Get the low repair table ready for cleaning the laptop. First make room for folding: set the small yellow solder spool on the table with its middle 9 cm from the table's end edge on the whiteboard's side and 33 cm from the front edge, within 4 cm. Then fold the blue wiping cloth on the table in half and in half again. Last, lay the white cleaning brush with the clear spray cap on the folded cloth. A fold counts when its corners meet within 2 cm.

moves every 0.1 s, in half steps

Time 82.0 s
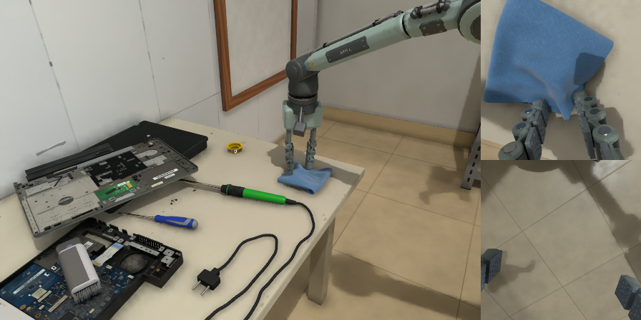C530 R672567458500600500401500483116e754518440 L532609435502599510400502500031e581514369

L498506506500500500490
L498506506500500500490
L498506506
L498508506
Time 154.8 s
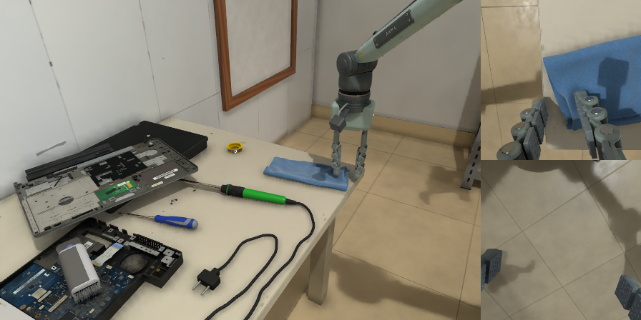C530 R672567458500600500401500483116e754518441 L557607421503600499409503541026e584496359

L500524500500500500500
hold
L500502500
hold
hold
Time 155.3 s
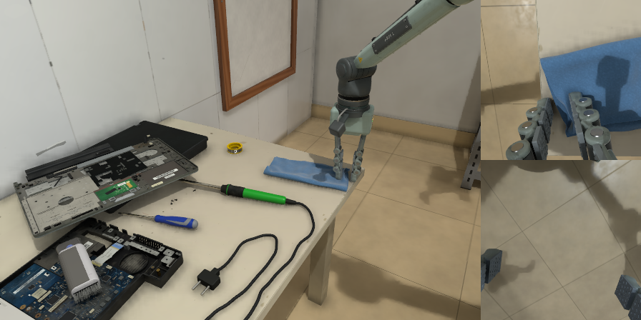C530 R672567458500600500401500483116e754518441 L557609421503600499409503541021e584497360

L501504498502500507500
L501504498506502512500
L503504500504502508500
L500504500500500503493
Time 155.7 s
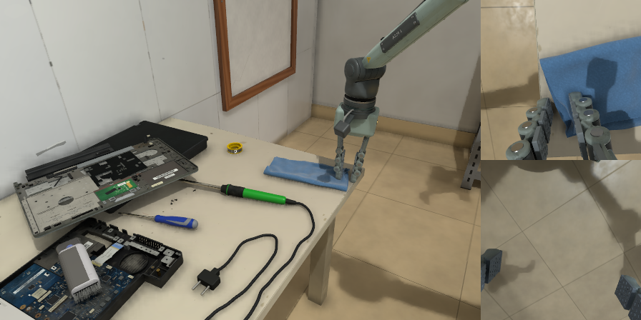C530 R672567458500600500401500483116e754518441 L557609421497600502409496541021e585495359

L497504500500500500500
L496504502500500500479
L493502502
L493502502
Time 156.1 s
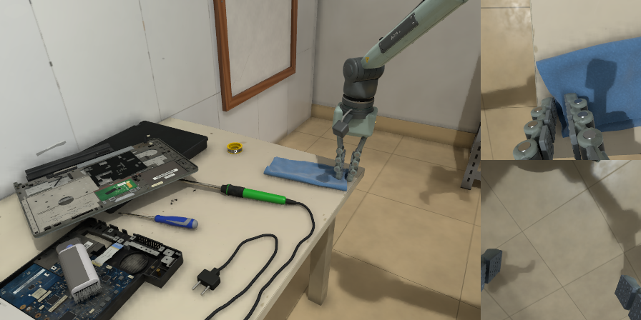C530 R672567458500600500401500483116e754518441 L556609422496600502409496541012e585495360

L493504502
L495504503
L496504502
L497506500
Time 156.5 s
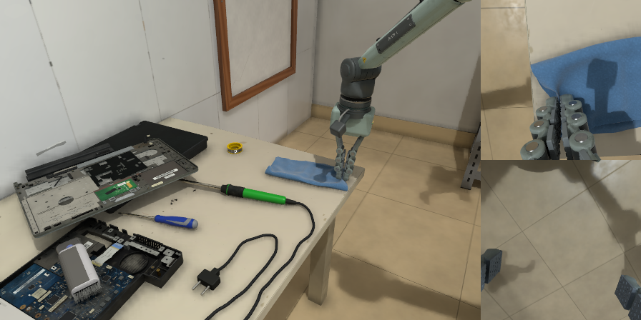C530 R672567458500600500401500483116e754518441 L555609422496600501409496541002e585496360

hold
hold
L494488501
L487474503500500497500
L486466504
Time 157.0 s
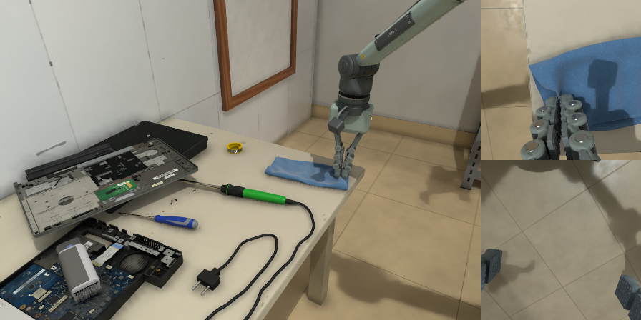C530 R672567458500600500401500483116e754518441 L554607422497600501409497541002e584496359

L489468504500500497500
L493478505
L497492500498500499500
hold
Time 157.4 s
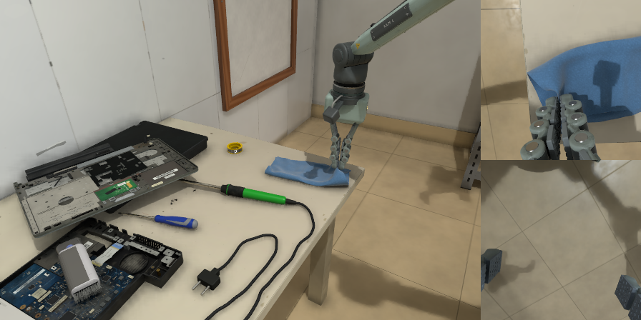C530 R672567458500600500401500483116e754518441 L552602423499600501409499541002e584495357

L500502500
hold
L504508498
L510516498
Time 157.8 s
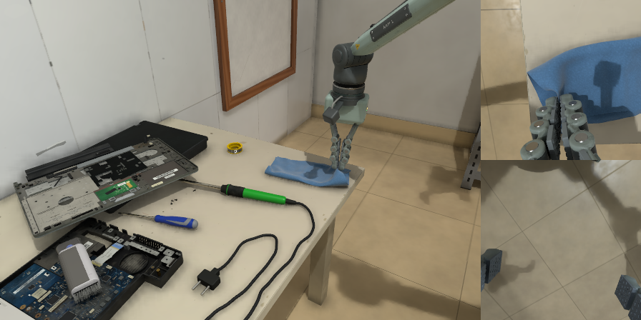C530 R672567458500600500401500483116e754518441 L553603423499600501409499541002e584496358

L511522496e502500510
L510522498
L506520499
L503520500
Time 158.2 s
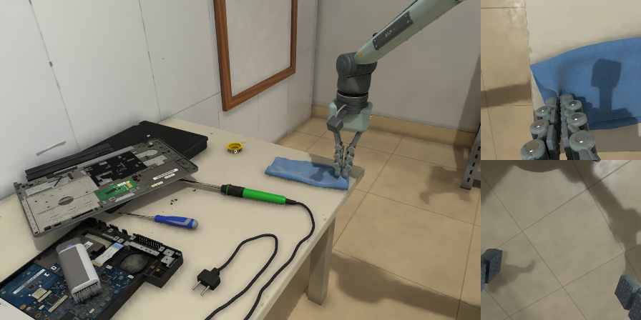C530 R672567458500600500401500483116e754518441 L555608422499600501409499541002e584496359

L501514498
hold
hold
L500500500498500499500
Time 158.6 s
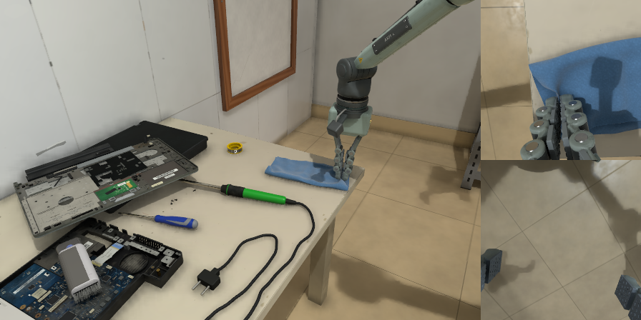C530 R672567458500600500401500483116e754518441 L555609422499600501409499541002e584497360

hold
L500502500
L501504498
L509502495
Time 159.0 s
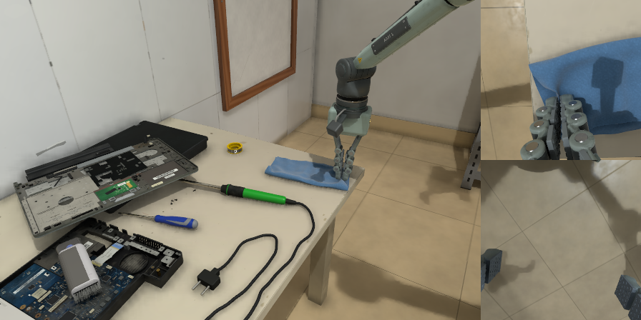C530 R672567458500600500401500483116e754518441 L555609422499600500409499541002e584497360

L519502489
L521502486
L523502485
L523504485
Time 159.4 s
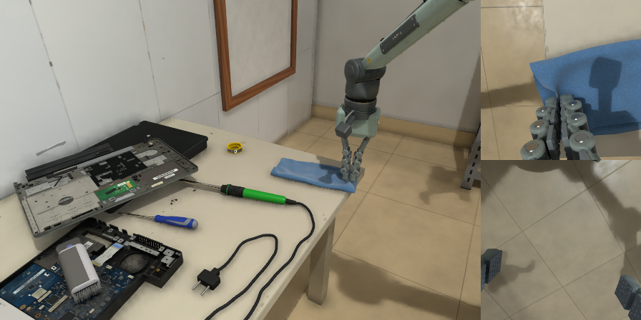C530 R672567458500600500401500483116e754518441 L559609420499600500409499541002e584495358

L522504489
L515504491
hold
hold
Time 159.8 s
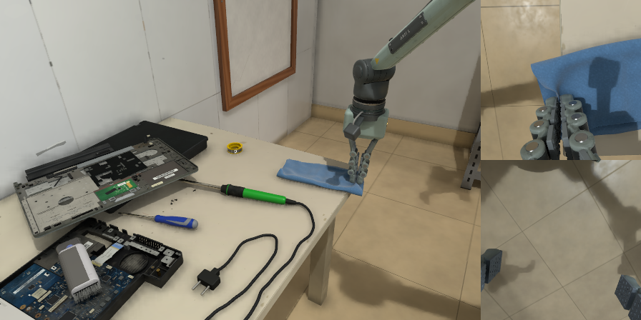C530 R672567458500600500401500483116e754518441 L562609418499600500409499541002e585493357

hold
L507502495500500500528
L513502493
L516500493
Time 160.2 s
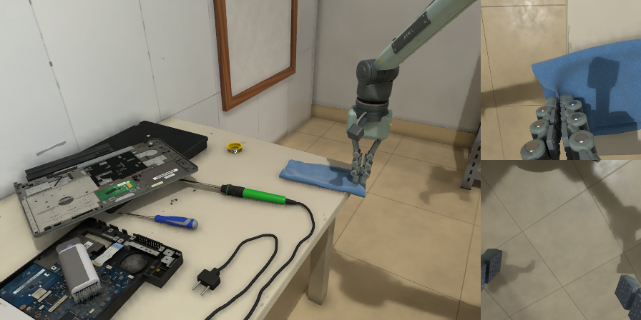C530 R672567458500600500401500483116e754518441 L564609417499600500409499541005e585493356

L515500494
L508500496
L501502498500500503500
L500504500506500512500
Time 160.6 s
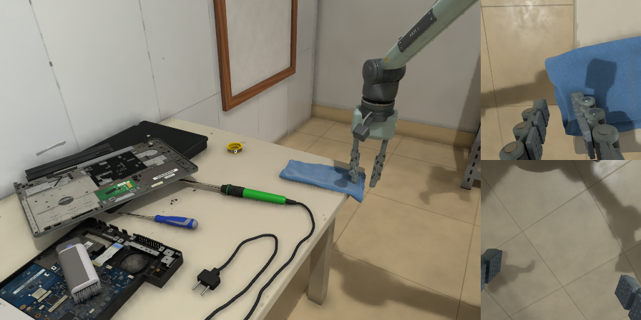C530 R672567458500600500401500483116e754518441 L566609416498600501409498541030e586491356

L501506498509500520500
L504506498511500524500
L504506498511500524500e543458542
L503506497511500527500e553462556
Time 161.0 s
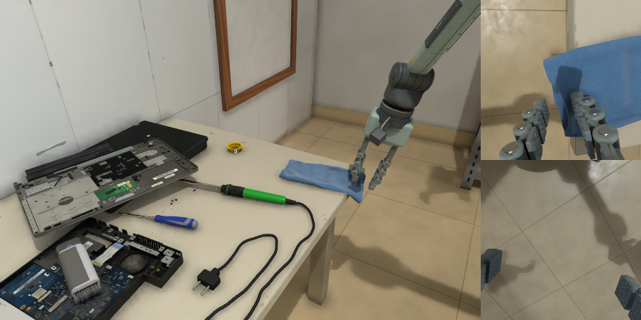C530 R672567458500600500401500483116e754518441 L566610416481598509411479540030e594482362

L501506498513500526500e568464578
L504506498509500520500e554478564
L505506497506500515500e514498521
L504506498507500516500
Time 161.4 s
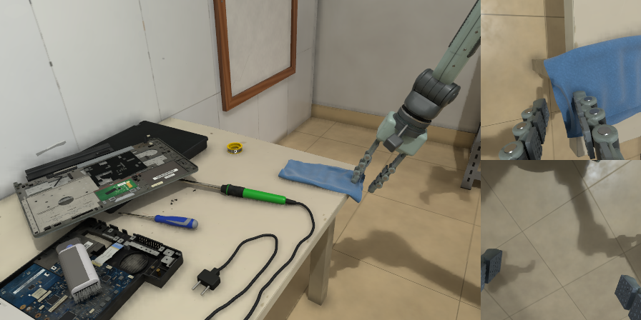C530 R672567458500600500401500483116e754518441 L567611415463592516417460539030e603477373

L503508500509500520500
L502508501512500523500e432548437
L502508501513500526500e431562442
L502506501511498524500e449556464
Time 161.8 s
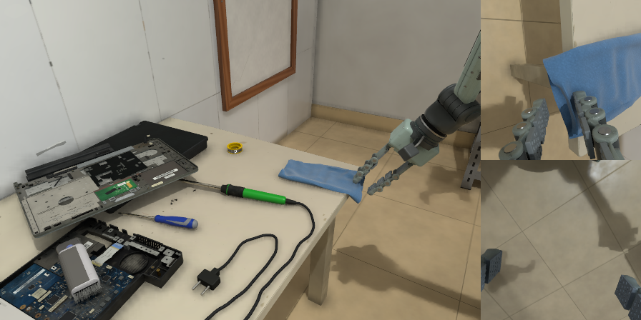C530 R672567458500600500401500483116e755518441 L568612415450583523425445535030e591486362

L499504502509498515500
hold
hold
hold
hold
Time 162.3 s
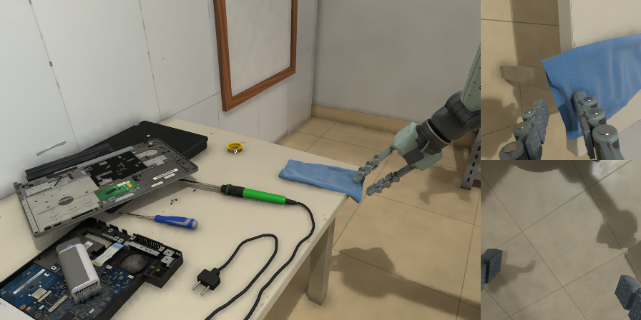C530 R672567458500600500401500483116e754518441 L568613415444579526428439533030e588490360

hold
hold
L499504502506500515500
L499506502512500530500
L500508500515500533500e483556530
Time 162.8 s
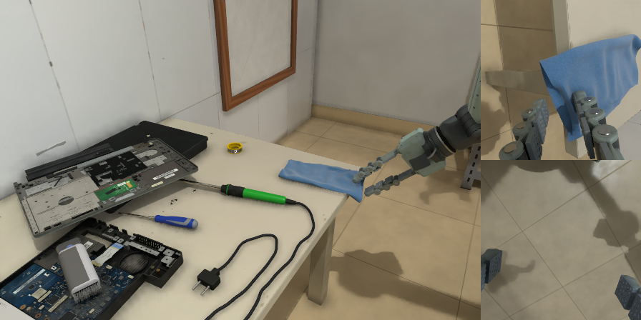C530 R672567458500600500401500483116e754518441 L567613415434569529438427529030e585496362

L499506502516500531486
L497498503509500520500
L495490503502500507470
L492486504
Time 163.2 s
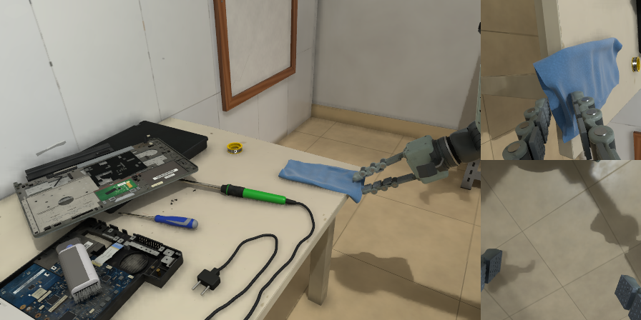C530 R672567458500600500401500483116e754518441 L567612416426559533447419525020e584502366

L492488504
hold
hold
hold
